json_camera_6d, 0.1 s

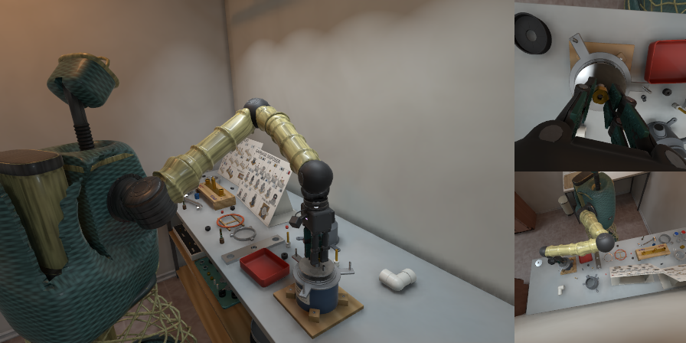R 166 231 833, 7 95 32, -28 -29 92, 25. Base. Camera 667, -7 -95 -32
{"arm": {"position": [0.166, 0.231, 0.833], "rotation": [-0.958, 0.154, -0.243, -0.278, -0.288, 0.916], "gripper": 0.025}, "base": [0.000, 0.000, 0.000]}

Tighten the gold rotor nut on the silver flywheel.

{"arm": {"position": [0.167, 0.230, 0.832], "rotation": [-0.984, 0.014, 0.175, 0.161, -0.326, 0.932], "gripper": 0.040}, "base": [0.000, 0.000, 0.000]}
